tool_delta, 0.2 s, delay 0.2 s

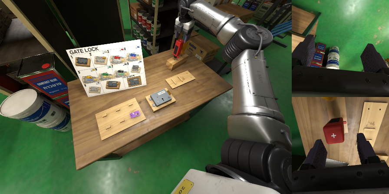R 232 324 654, 17 97 15, 64 1 -77, 62. L -328 137 -487, 0 100 0, -77 0 -64, 94. Base. Head -39 58. Camera 581, 0 85 53, 100 0 0

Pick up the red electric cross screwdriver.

R522485506500504503500 L500500500 B500500500
